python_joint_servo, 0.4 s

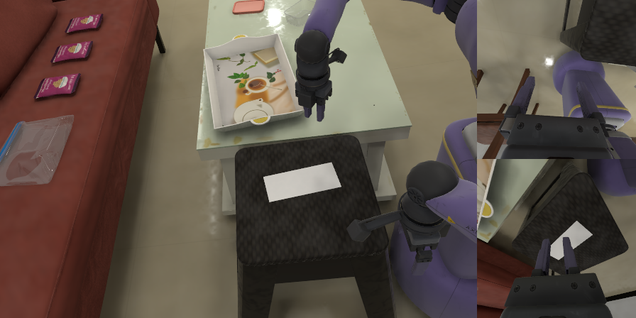R joints 120 42 -107 107 92 -78 10, 425 -124 178, 0 0 -100, -81 59 0, 20. L joints 98 82 -85 138 82 -86 57, 314 226 174, 0 0 -100, 0 -100 0, 68. Torso joints 23. Camera 513 559 826, 10 -66 -74, -99 2 -16
right.servo_j([2.086, 0.741, -1.864, 1.867, 1.613, -1.354, 0.167])
right.gripper.move(0.020)
left.servo_j([1.702, 1.427, -1.480, 2.413, 1.435, -1.496, 0.989])
left.gripper.move(0.068)
torso.move(0.023)

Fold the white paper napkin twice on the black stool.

right.servo_j([1.963, 0.503, -1.857, 1.638, 1.561, -1.286, -0.102])
left.servo_j([1.703, 1.429, -1.479, 2.412, 1.437, -1.496, 0.987])
